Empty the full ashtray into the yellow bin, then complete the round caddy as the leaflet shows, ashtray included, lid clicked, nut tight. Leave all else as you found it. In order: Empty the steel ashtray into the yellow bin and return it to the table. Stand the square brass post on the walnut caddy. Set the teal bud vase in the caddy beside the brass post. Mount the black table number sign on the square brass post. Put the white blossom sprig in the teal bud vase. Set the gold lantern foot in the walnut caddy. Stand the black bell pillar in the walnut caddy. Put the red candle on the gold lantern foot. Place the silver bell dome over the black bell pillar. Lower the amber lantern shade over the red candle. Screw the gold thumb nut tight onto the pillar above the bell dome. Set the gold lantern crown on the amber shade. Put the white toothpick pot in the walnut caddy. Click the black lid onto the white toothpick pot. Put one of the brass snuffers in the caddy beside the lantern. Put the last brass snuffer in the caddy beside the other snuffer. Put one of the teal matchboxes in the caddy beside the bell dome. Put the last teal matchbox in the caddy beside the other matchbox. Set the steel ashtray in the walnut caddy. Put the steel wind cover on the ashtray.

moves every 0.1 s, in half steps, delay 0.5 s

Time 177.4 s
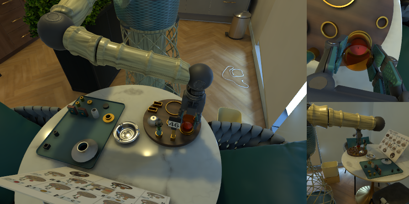C546 R532650366498600500596502473051e419564394

R500500500500500500508
hold
hold
R500492502
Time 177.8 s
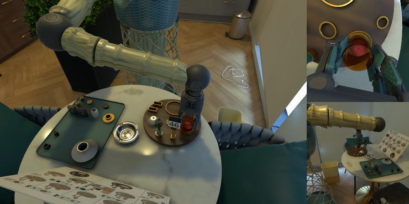C546 R532650366499600500596501473051e418565395

R500476500
R500456500
R500438502
R477442510
R442462523e435482512
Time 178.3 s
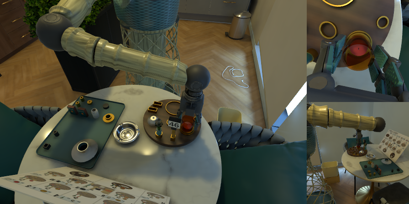C546 R531650366499600500596501473059e418564395

R412488534500500500478e412498522
R402506537
R398518539
R402522539
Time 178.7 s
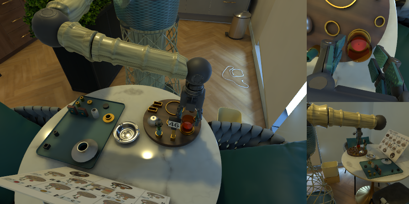C546 R531640367499600500596501473059e415558394

R400522539e404508543
R400520539
R400522539
R402520537
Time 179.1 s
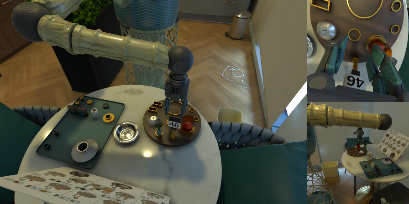C546 R515638373500600499596500473040e400557398

R402520539e414502558
R402520539e414504564
R402522539e418498567
R400522537e419492571
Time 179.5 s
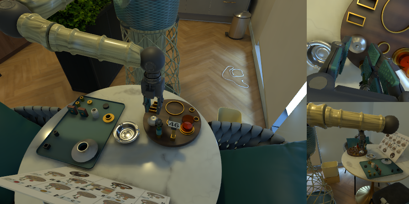C546 R490643382500600499596500474037e374558410

R400520537e423494575
R402520539e427492578
R402522541e428494584
R400520539
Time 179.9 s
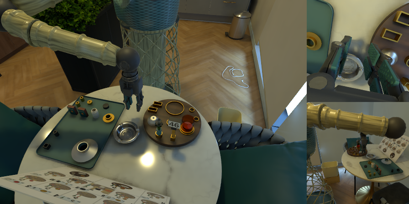C546 R471647390500600499596500474037e360558420

R400520537
R402520539
R408520538
R415518532
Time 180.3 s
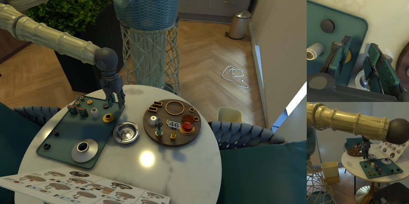C546 R450651398500600499596500474037e342556437

R433514526
R454510518
R475504510
R489500505
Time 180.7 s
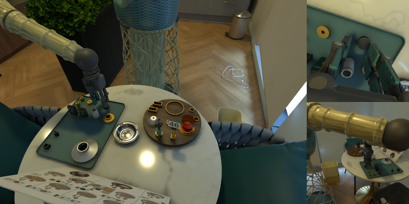C546 R428656407500600500596500474037e328553456

hold
hold
R502500498
R504504498
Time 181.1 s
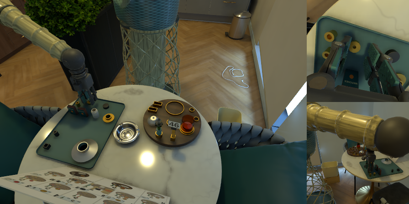C546 R412659413500600500596500473037e321550472

R504514500
R502522502
R500522500
R502516500
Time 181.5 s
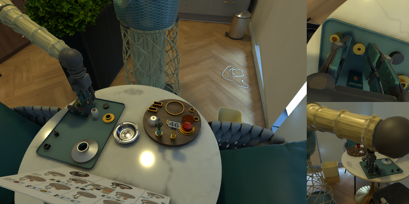C546 R412660413500600500596500473037e321550472

R502506500
hold
R500498500500500498481
hold
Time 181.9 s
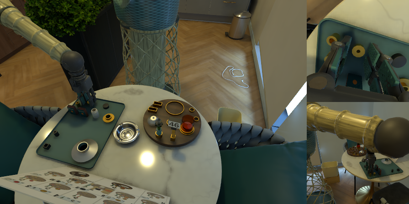C546 R412664413499600500596501473037e321551470

hold
hold
R502498500500500502493
hold
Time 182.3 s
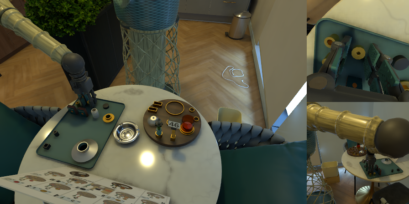C546 R412665413500600500596500473036e322551470

R502496502
R502486502
R504470498
R515450493500498500500
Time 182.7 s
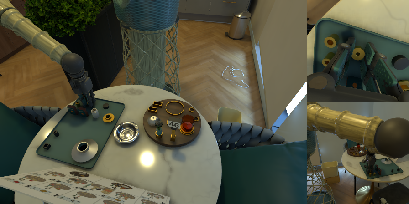C546 R412665413500600500596500473021e322551470

R527440488500492500500
R552444479500484500500e517504465
R575456469502478500500e530514436
R590474464502474500500e544512414
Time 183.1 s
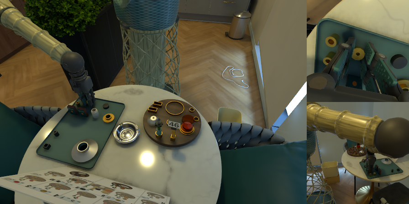C546 R412662413500600500596500473021e321551470

R594486460500472500500e553510406
R594496462500472500500e559514407
R596500463498472500500
R596498461498472500500
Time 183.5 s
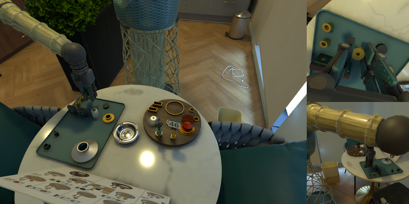C546 R422650409500600500599500484021e324551464

R596498461500472500500
R594500462500472498500
R594500462500472498500e575514429
R594498460498474500500e577516433
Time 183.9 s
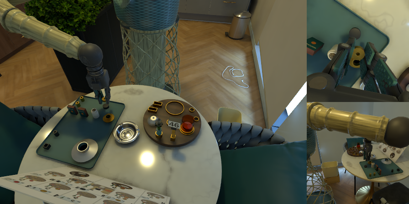C546 R440649401500600501600500502021e334553448

R594498462498474500500
R594498462500472500500
R592498464500472500500
R583498468498476498500e574506455
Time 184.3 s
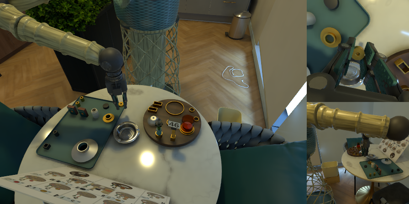C546 R463649391500600501597500526021e353556425

R569498472498480498500e559510467
R550500479498484500500
R531500487498490500500
R515498493
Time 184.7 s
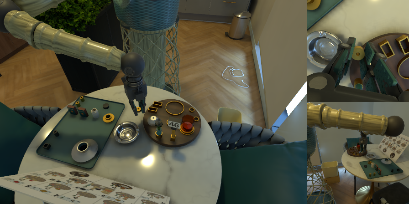C546 R483648383499600501589500546021e372557411

R504498498
hold
hold
R500502504502500500500
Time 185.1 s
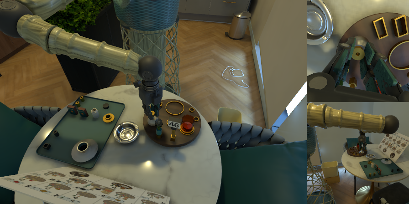C546 R494649378500600500583500555021e381558406

R499502506504500500500
R500504504
R500506500
R500506500
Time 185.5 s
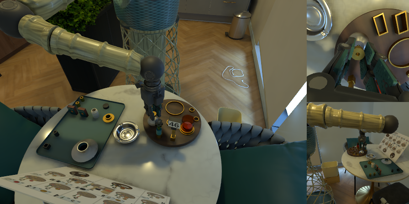C546 R495648378500600500583500556021e383558405

R500504500
R500504502
R500506502
R502506500
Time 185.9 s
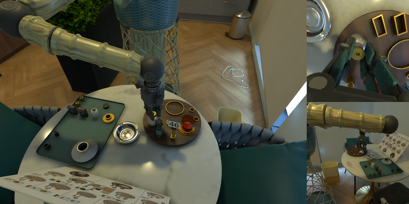C546 R495649378500600501583499556021e383558405

R502506500
R500508502
hold
R500502500
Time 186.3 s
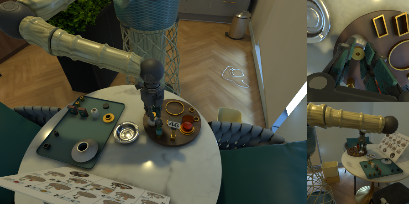C546 R495651378500600501583499556021e383559405

R500500500500506500500
R500500500500542500500e496510504
R500500500500582500500
R500500500500602500500e495518506
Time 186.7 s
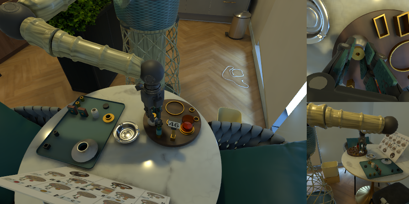C546 R495652378500600501583499556021e384559405

R500500500500606502500
R500500500500604502500e498516504
R500500500500606500500
R500500500500606500500e495518506
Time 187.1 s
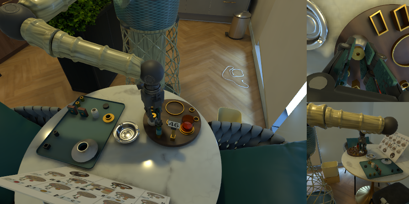C546 R495652378500600501596499528021e383561406

R500500500502604502500
R500500500502604502500e497522506
R500500502500604502500
R500500502500606502500
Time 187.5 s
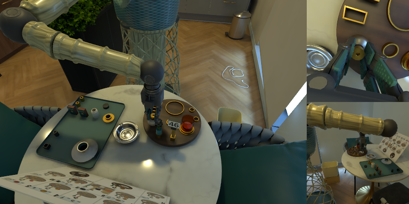C546 R495652378500600501587500451021e382564407

R500500502500606500500e497518506
R500500502500606502500
R500500502502604502500e499522506
R500500502502604500500
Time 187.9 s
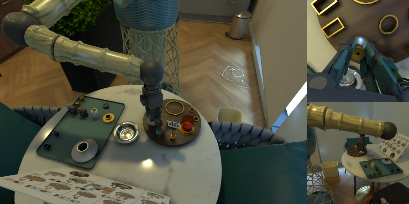C546 R495652378500600501536501407021e382567408

R500500502500604500500e497522508
R500500502500606502500
R500500502502606502500e499520506
R500500502502604502500
